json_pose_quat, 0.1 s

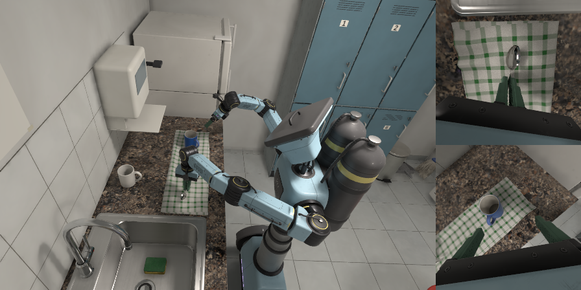R 416 -460 202, 46 -25 -85, -47 -88 0, 110. L 529 -77 44, 3 17 -99, 97 -26 -1, 5. Camera 453 773 1064, -5 -76 -65, -100 0 8
{"right": {"position": [0.416, -0.460, 0.202], "rotation": [0.069, 0.933, -0.234, 0.266], "gripper": 0.110}, "left": {"position": [0.529, -0.077, 0.044], "rotation": [0.058, -0.791, -0.606, -0.063], "gripper": 0.005}}

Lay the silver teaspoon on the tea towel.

{"left": {"position": [0.532, -0.080, 0.022], "rotation": [0.055, -0.791, -0.605, -0.068], "gripper": 0.000}}
